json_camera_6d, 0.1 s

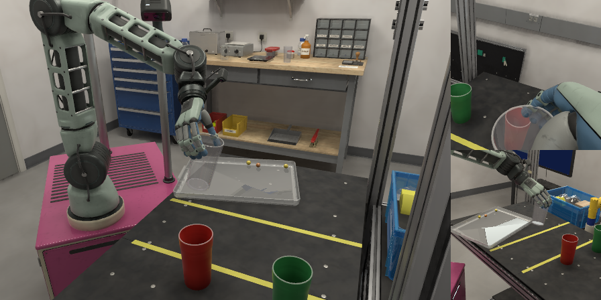R -35 -6 744, 45 89 8, -42 29 -86, 57, tips 13 5 104, 18 74 105, 3 75 105, -10 74 102, -23 71 92. Camera 528, 0 -92 -39
{"arm": {"position": [-0.035, -0.006, 0.744], "rotation": [0.791, -0.354, -0.500, -0.417, 0.285, -0.863], "gripper": 0.057, "thumb": [0.013, 0.005, 0.104], "index": [0.018, 0.074, 0.105], "middle": [0.003, 0.075, 0.105], "ring": [-0.010, 0.074, 0.102], "little": [-0.023, 0.071, 0.092]}}

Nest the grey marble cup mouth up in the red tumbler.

{"arm": {"position": [-0.043, 0.000, 0.716], "rotation": [0.689, -0.439, -0.577, -0.488, 0.309, -0.817], "gripper": 0.042, "thumb": [0.013, 0.032, 0.101], "index": [0.017, 0.060, 0.104], "middle": [0.003, 0.067, 0.104], "ring": [-0.010, 0.070, 0.102], "little": [-0.023, 0.072, 0.092]}}
